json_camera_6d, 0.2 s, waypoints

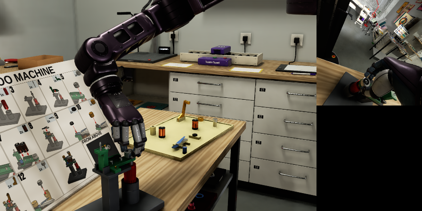R -57 87 701, 1 96 27, 65 19 -73, 22, tips 12 21 105, 20 56 106, 5 56 106, -8 34 55, -18 32 50. Base. Camera 402, 0 -96 -27
{"arm": {"position": [-0.057, 0.087, 0.701], "rotation": [0.756, -0.181, 0.629, 0.655, 0.195, -0.731], "gripper": 0.022, "thumb": [0.012, 0.021, 0.105], "index": [0.020, 0.056, 0.106], "middle": [0.005, 0.056, 0.106], "ring": [-0.008, 0.034, 0.055], "little": [-0.018, 0.032, 0.050]}, "base": [0.000, 0.000, 0.000]}

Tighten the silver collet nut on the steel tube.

{"arm": {"position": [-0.057, 0.088, 0.701], "rotation": [0.757, -0.182, 0.627, 0.653, 0.198, -0.731], "gripper": 0.017, "thumb": [0.012, 0.024, 0.104], "index": [0.020, 0.053, 0.105], "middle": [0.005, 0.053, 0.105], "ring": [-0.008, 0.034, 0.055], "little": [-0.018, 0.032, 0.050]}, "base": [0.000, 0.000, 0.000]}
